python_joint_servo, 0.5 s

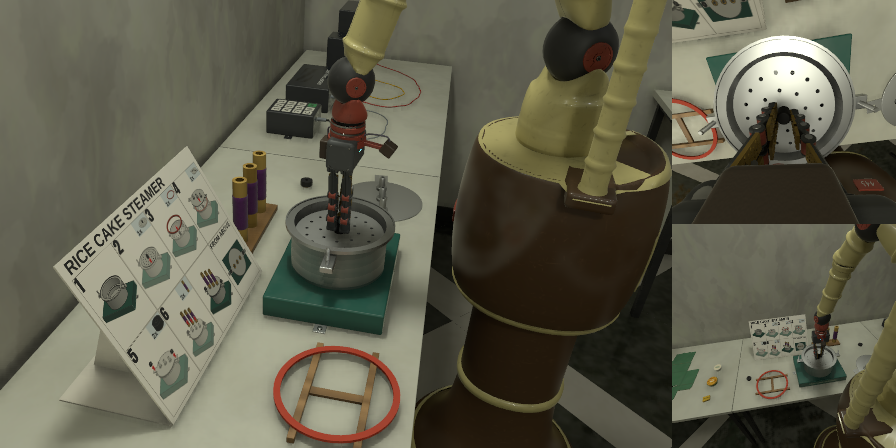R joints -28 14 38 110 0 18 28, 405 202 150, 0 0 -100, 1 -100 0, 20. Torso joints 335. Base. Camera 141 1211 760, 22 -83 -51, -95 -30 6
arm.servo_j([-0.493, 0.238, 0.663, 1.927, 0.003, 0.308, 0.481])
arm.gripper.move(0.020)
torso.move(0.335)
base.move(0.000, 0.000, 0.000)

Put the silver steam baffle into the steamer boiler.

arm.servo_j([-0.494, 0.263, 0.676, 1.913, 0.004, 0.285, 0.482])
arm.gripper.move(0.000)
